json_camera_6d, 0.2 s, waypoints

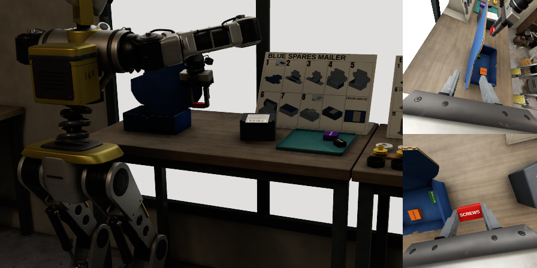R -7 -111 1996, 11 90 41, 92 7 -39, 49. L -267 -257 2200, 64 75 -15, -40 16 -90, 46. Base. Camera 541, -3 -96 -27
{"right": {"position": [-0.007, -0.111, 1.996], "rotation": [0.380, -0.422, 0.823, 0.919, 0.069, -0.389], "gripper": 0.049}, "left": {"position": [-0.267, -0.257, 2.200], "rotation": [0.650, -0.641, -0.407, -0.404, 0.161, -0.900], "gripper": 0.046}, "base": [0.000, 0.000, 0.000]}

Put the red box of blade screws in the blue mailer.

{"right": {"position": [-0.065, -0.114, 2.022], "rotation": [0.381, -0.423, 0.822, 0.919, 0.074, -0.388], "gripper": 0.039}, "left": {"position": [-0.267, -0.256, 2.200], "rotation": [0.650, -0.642, -0.407, -0.404, 0.161, -0.900], "gripper": 0.046}, "base": [0.000, 0.000, 0.000]}
